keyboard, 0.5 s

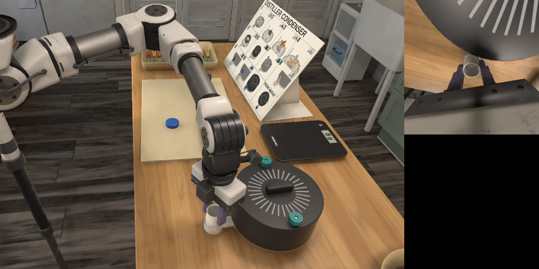R 56 584 445, 0 100 0, 67 0 -75, 34. Base. Camera 632, 3 63 77, 100 -5 0

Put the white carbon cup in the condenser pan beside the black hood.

> f8 x34
